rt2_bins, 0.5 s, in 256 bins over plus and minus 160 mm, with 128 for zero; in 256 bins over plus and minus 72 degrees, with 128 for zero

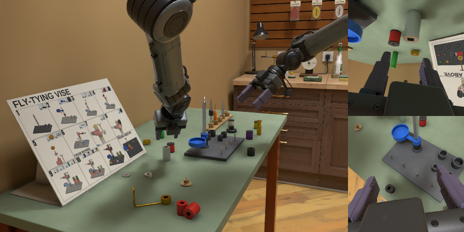R 153 -257 174, 61 46 -64, 60 -80 0, 94. L 401 -70 94, 35 -63 -70, 88 48 0, 48. Base. Camera 58 954 424, 29 -93 -24, -96 -29 -3

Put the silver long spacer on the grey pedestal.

0 128 128 128 128 128 128 0 128 128 124 128 128 128 124 128 128 128
